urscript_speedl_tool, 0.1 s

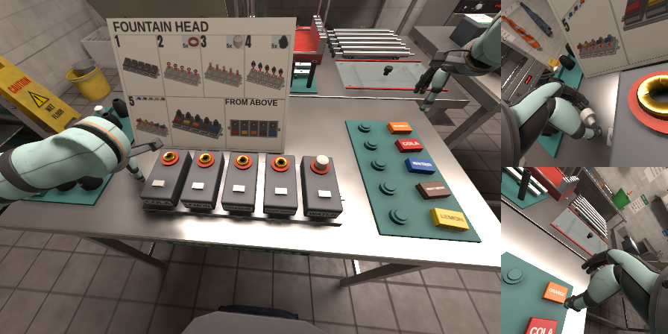R 416 288 418, 0 100 0, 35 0 94, 59, tips 13 3 105, 18 75 105, 4 75 105. L -295 384 275, 1 100 1, 68 0 -73, 43, tips 13 -12 105, 18 -67 105, 3 -67 106. Base. Head 5 37. Camera 404, -2 81 59, 100 3 0

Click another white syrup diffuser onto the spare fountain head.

speedl(in_tool([0.000, 0.000, 0.000, 0.00, 0.00, 0.00]), a=5) # right
rq_move(67) # right
set_thumb([0.000, 0.000, 0.000]) # right
set_index([0.000, 0.000, 0.000]) # right
set_middle([0.000, 0.000, 0.000]) # right
speedl(in_tool([-0.003, 0.003, -0.080, 0.00, 0.00, 0.00]), a=5) # left
rq_move(120) # left
set_thumb([0.000, 0.000, 0.000]) # left
set_index([0.000, 0.000, 0.000]) # left
set_middle([0.000, 0.000, 0.000]) # left
set_base([0.000, 0.000, 0.00])
set_head([0.00, 0.00])
